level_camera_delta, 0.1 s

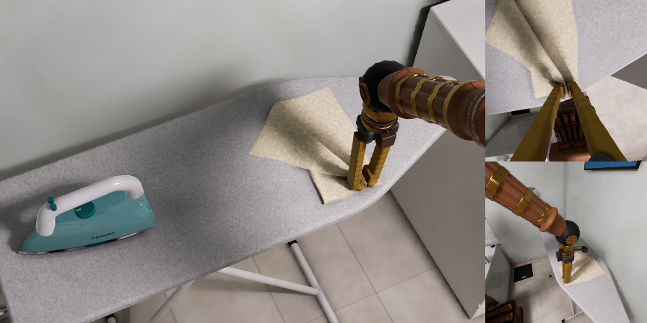R 263 1483 879, -1 100 0, 93 1 36, 5. Camera 2385, 0 85 53, 100 0 0

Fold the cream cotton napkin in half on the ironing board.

R500499500500500500531
